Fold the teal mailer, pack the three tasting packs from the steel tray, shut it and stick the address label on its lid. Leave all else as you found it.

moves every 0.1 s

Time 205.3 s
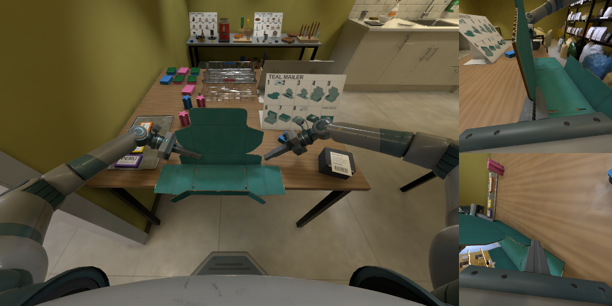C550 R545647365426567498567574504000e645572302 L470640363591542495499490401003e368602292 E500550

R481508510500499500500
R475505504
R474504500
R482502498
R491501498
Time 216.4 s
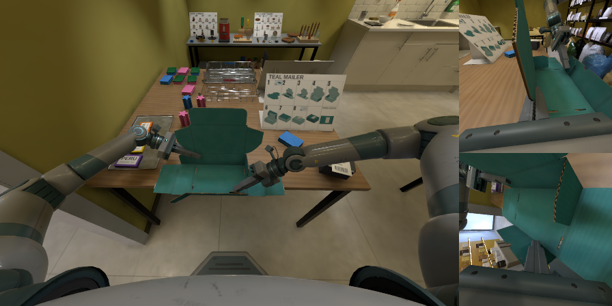C550 R508648323426567490566574509000e634566316 L470640363591542495499489401003e368602292 E500550

R501498502500501500500
R504497507500502500500
R510496514500504500500
R516496518500506500500
R522496518500508500500
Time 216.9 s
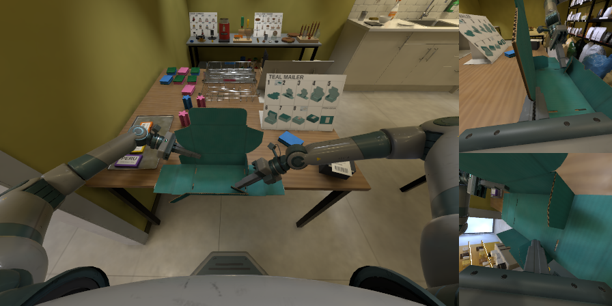C550 R511647328426567493567574506000e636566314 L470640363591542495499489401003e368602292 E500550

R526496516500508500500
R529496510500507500500
R531497505500506500500e522495477
R530499498500505500500
R529500493500504500500
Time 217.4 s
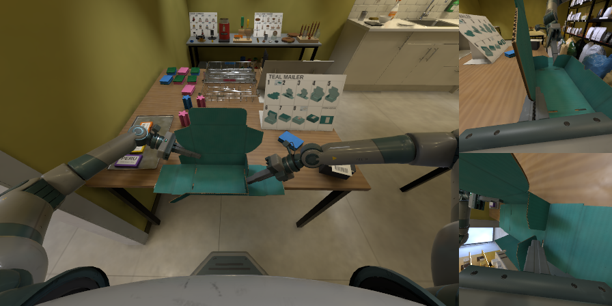C550 R524646332426567501567574499000e645564304 L470640363591542495499490401003e368602292 E500550

R528502488500503500500
R526502485
R517501488500501500500
hold
hold
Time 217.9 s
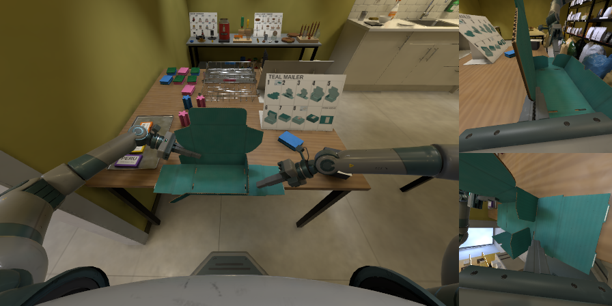C550 R533647328426567503567574497000e652564295 L470640363591542495499490401003e368602292 E500550

R500500499
hold
hold
hold
hold
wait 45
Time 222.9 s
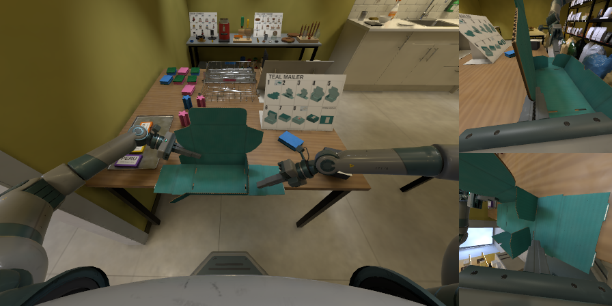C550 R533647328426567503567574497000e653564294 L470640363591542495499490401003e368602292 E500550

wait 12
R498496486500499500500
R497492472500498500500
R495489462500497500500e506493493
R493489460
R487491464500498500500
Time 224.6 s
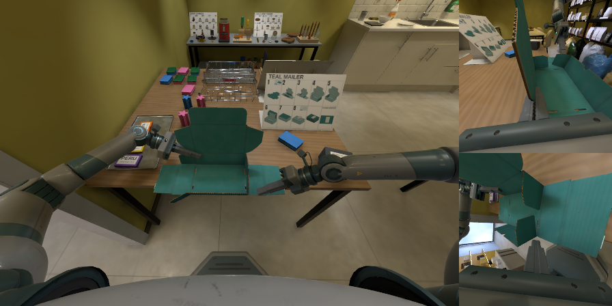C550 R532644318426567501567574499000e655562292 L470640363591542495499490401003e368602292 E500550

R482493470
R476494479
R473494485
R471495492
R471496498
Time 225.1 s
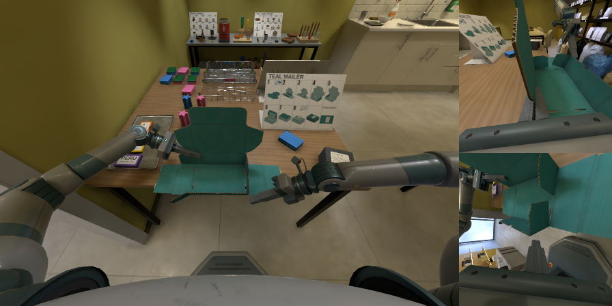C550 R522641309426567500567574499000e651568296 L470640363591542495499489401003e368602292 E500550

R479496505
R488497511
R496498513
R499499513e495490509
R500500512
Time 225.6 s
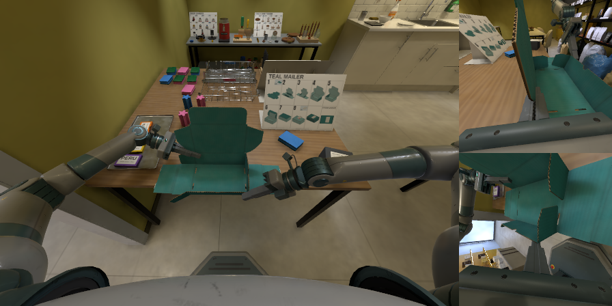C550 R517640313426567500567574499000e647569302 L470640363591542495500490401003e368602292 E500550

R500500511
R500500509
R500499509
R499499506
hold
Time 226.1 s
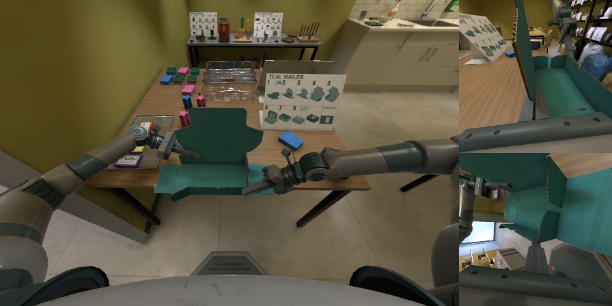C550 R517641317426567500567574499000e645567304 L470640363591542495500490401003e368602292 E500550

hold
hold
hold
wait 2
R503500494
R507500489
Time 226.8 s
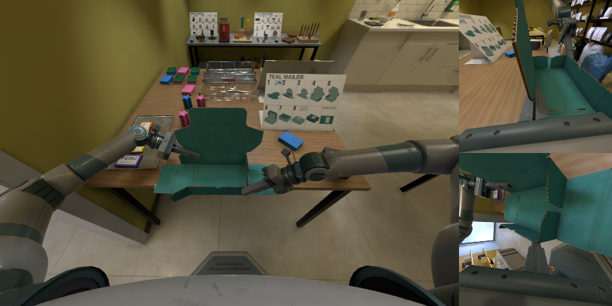C550 R517641317426567500567574500000e646567303 L470640363591542495500490401003e368602292 E500550

R511501485
R514502485
R525507488500500499500
R536513491500500498500e519486476
R546518494500500498500
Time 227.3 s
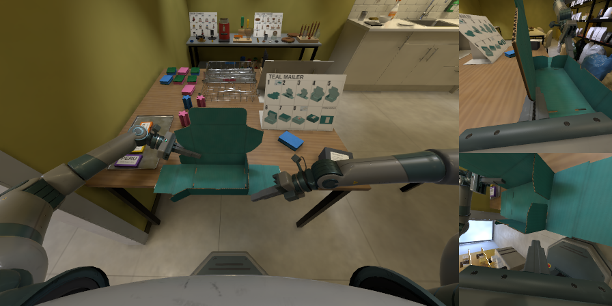C550 R527644312427568501568573499000e652566295 L470640363591542495499490401003e368602292 E500550

R550520497500500498500e523488465
R550521500500500498500
R546522501500500498500
R541523501
R538523501500499498500
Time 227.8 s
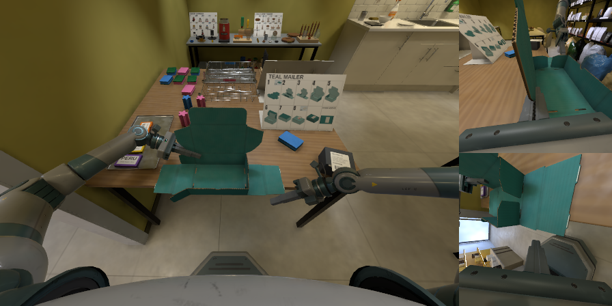C550 R548654312428569501569572499000e661563280 L470640363591542495499490401003e368602292 E500550

R535523502
R533523505
R527520507500500499500
R521516510
R512509514
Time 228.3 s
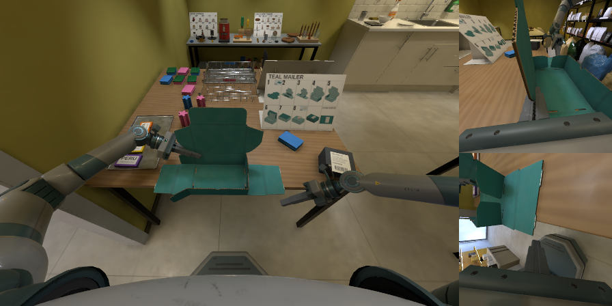C550 R560663316429570500570571500000e663566273 L470640363591542495499490401003e368602292 E500550

R506504518
R501501520
R499500520
R500500514
hold
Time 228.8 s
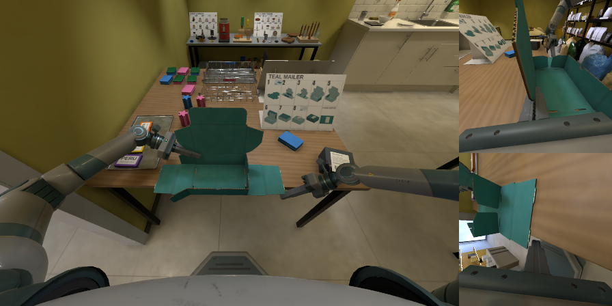C550 R561664323429570500570571500000e661568277 L470640363591542495499489401003e368602292 E500550

hold
R499499499
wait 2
R498496499
R497494499
R496489499
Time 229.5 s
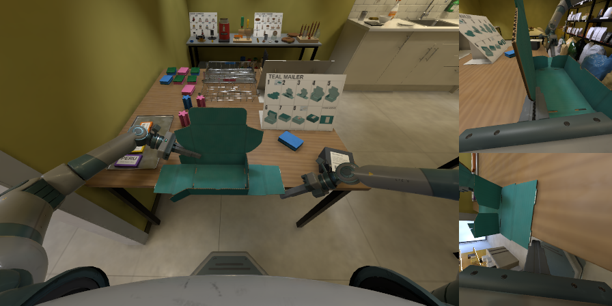C550 R560663323429570500570571500000e661567277 L470640363591542495500490401003e368602292 E500550

R497486499
R497479499
R496473499
R493468499e503485498
R490466499
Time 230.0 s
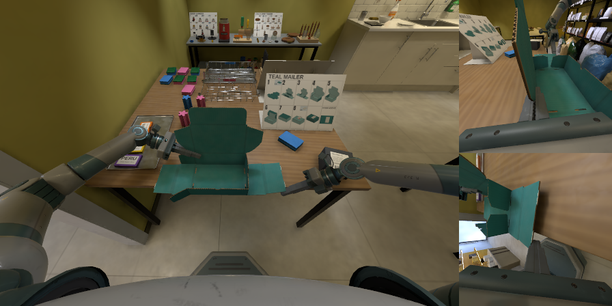C550 R559654323429571500571571500000e663563275 L469640363591542495499490401003e367602292 E500550

R487466501
R486467504500500500514
R485469508500500500508
R484471511500500500514
R482474512
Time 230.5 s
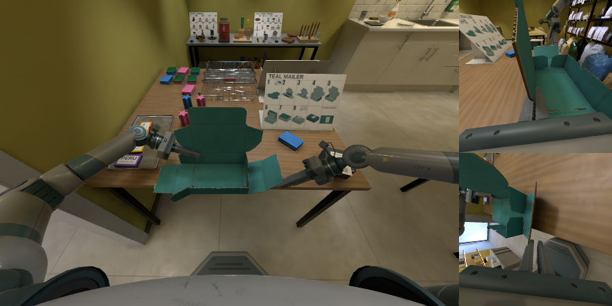C550 R554640326430571500571570499015e662558277 L469640363591542496500490400003e367602291 E500550

R480476514500500500510
R479480513
R478483513500500500514e488493525
R477487512
R477489512501500501513
